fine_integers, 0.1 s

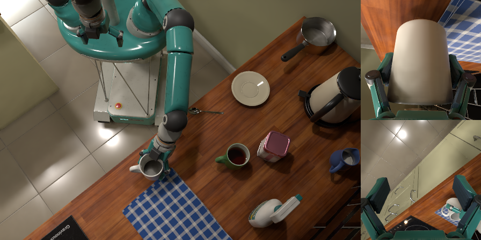R 365 74 290, 0 0 -100, 0 100 0, 96. L 709 245 79, 50 -31 -81, 53 85 0, 76. Camera 888 349 1139, -32 -2 -95, -8 100 1
36483,7355,28990,14,-31395,-1,9598,70948,24486,7862,6919,24259,-2215,7649

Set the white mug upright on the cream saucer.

36449,7366,29002,13,-31411,0,9600,69163,26188,8177,6345,24497,-2046,6665
